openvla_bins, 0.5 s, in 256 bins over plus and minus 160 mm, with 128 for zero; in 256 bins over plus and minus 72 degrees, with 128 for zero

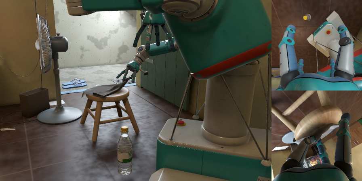R -66 -68 1557, -54 81 -22, -55 -54 -64, 0, tips 0 -5 126, 80 0 121, 0 5 127, -75 0 122. L 67 -172 966, 0 96 28, 33 -27 91, 126, tips 0 73 123, 73 0 123, 0 -73 123, -73 0 123. Camera 670, 1 -96 -28

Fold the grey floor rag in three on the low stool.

138 145 129 129 128 126 0 128 128 128 128 128 128 128 128 128 128 128 128 128 128 128 128 128 128 255 128 128 128 128 128 128 128 128 128 128 128 128
